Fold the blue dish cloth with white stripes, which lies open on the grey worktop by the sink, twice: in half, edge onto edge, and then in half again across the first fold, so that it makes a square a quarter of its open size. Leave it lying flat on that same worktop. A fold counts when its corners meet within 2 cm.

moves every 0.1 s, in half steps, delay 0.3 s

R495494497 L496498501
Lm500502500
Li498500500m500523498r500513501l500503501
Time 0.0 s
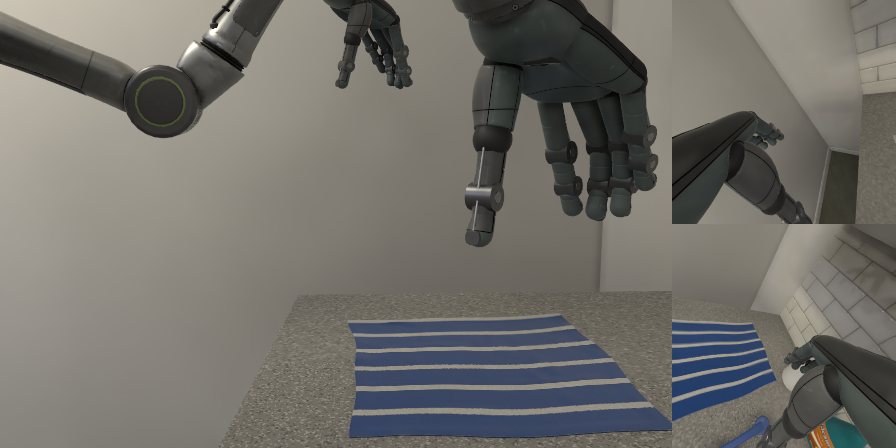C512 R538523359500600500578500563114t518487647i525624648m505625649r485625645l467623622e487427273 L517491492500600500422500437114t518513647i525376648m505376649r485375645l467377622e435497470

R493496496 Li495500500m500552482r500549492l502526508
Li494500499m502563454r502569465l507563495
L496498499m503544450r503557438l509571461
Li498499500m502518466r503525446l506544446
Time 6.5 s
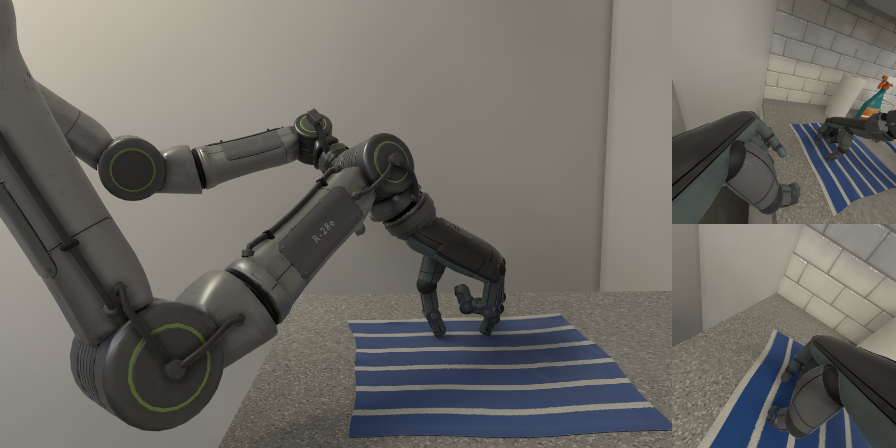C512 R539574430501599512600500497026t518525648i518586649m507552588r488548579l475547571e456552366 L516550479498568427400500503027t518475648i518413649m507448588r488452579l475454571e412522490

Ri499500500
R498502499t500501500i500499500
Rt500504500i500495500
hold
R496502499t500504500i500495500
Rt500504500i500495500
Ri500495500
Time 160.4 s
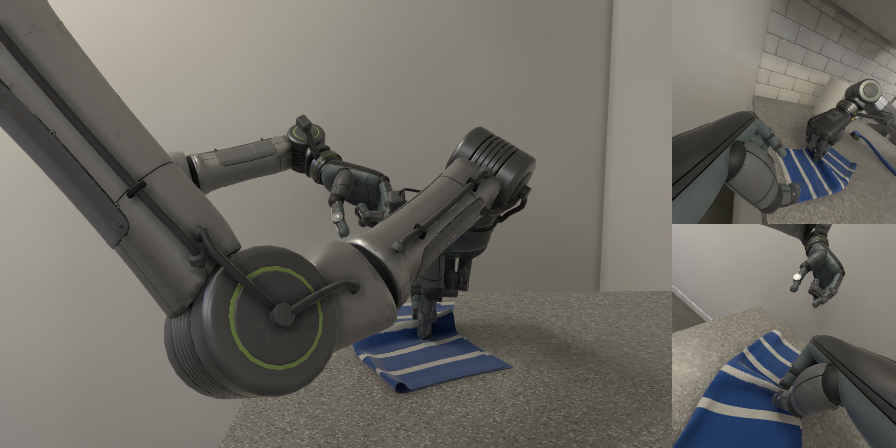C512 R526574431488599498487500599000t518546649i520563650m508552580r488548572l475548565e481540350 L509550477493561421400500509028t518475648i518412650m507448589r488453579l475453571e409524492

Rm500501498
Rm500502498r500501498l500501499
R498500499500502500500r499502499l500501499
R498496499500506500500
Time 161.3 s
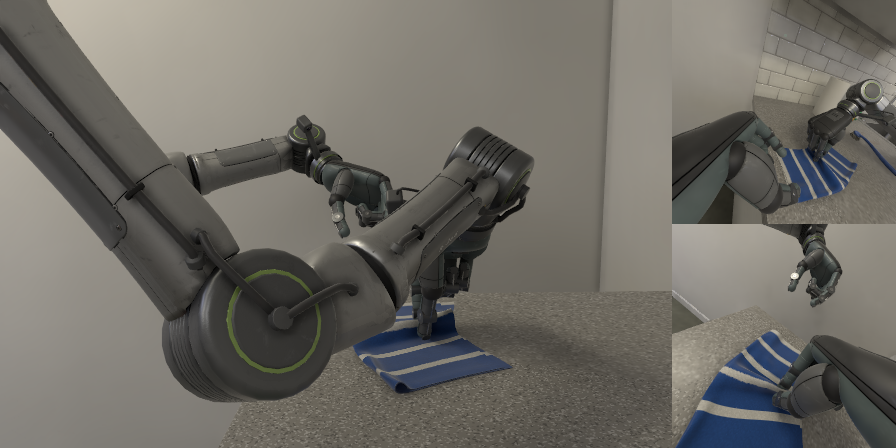C512 R526573431487599499494500600000t518546649i520563650m508554574r488551567l474550561e480541349 L510550477493561421400500509028t518475648i518412650m507448589r488453579l475453571e409524492

R491496506499536498500
R489498507500536500500
R491498506500536500500
R491496506500536500500
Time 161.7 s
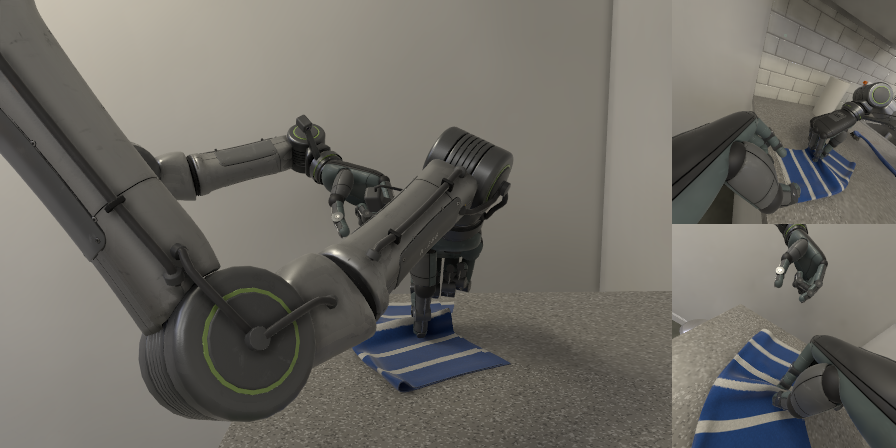C512 R525573432488599501513501599000t518546649i520563650m508554574r488551566l474550560e476544348 L509550477493561421400500509028t518475648i518412650m507448589r488453579l475453571e409524492

R491498506500538500500
R491496506499538498500
R491498506499536498500
R489498507499536498500
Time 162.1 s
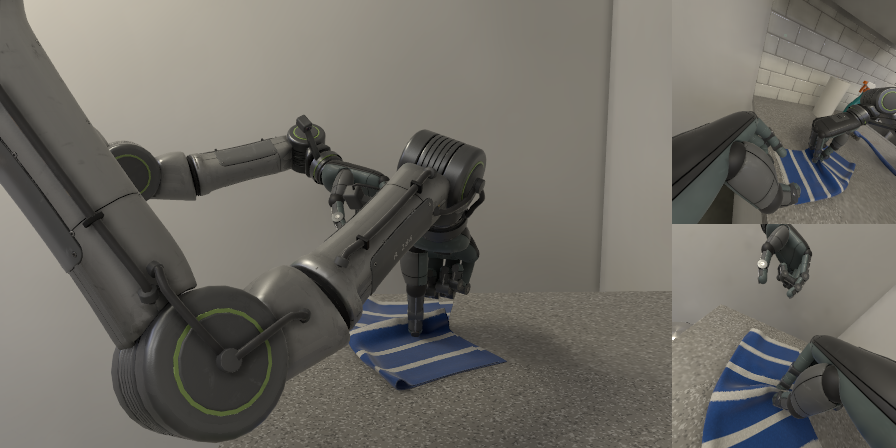C512 R524573433487599504533501594000t518546649i520563650m508554574r488551566l474550560e471547348 L509550477493561421400500509028t518475648i518412650m507448589r488453579l475453571e409524492

R489498507500536500500
R491498506500536500500
R491498506500536500500
R491498506499536498500
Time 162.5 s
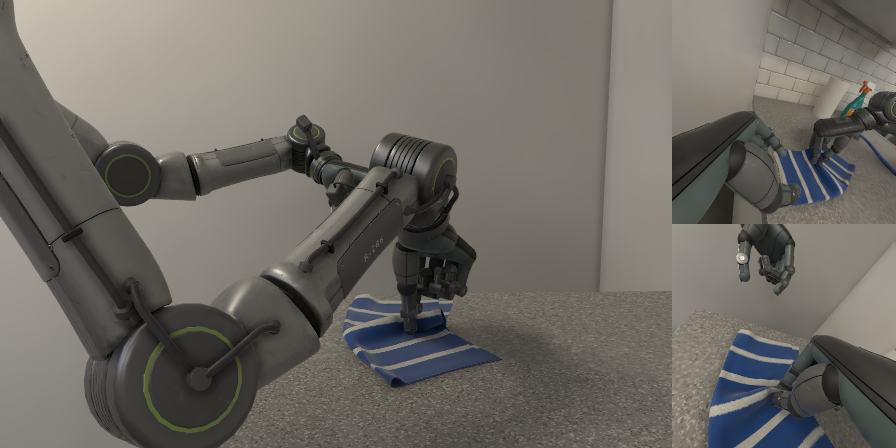C512 R523573434489599506552501586000t518546649i520563650m508554574r488551566l474550560e465550349 L509550477493561421400500509028t518475648i518412650m507448589r488453579l475453571e409524492

R489498507499536498500
R489498507499536498500
R489498507499536498500
R491498506500536500500
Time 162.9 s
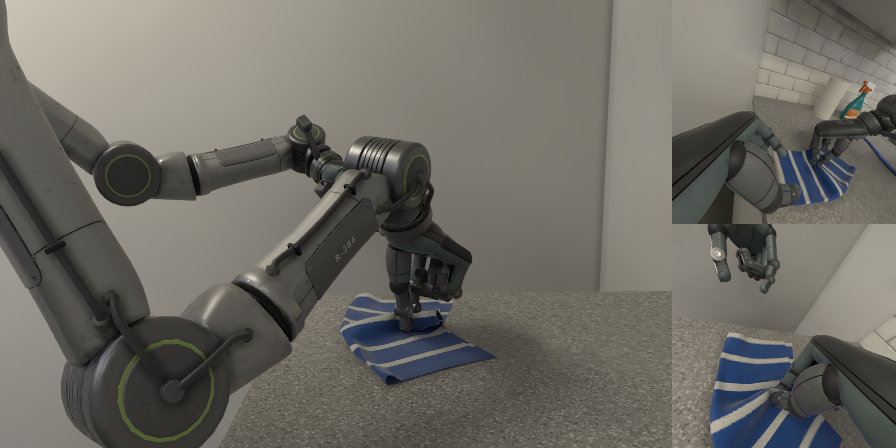C512 R522573436490599508568501574000t518546649i520563650m508554574r488551566l474550560e458552353 L510550477493561421400500509028t518475648i518412650m507448589r488453579l475453571e409524492

R491498506500536500500
R492498508498538501500
R489498507498538499500
R489498507498536499500
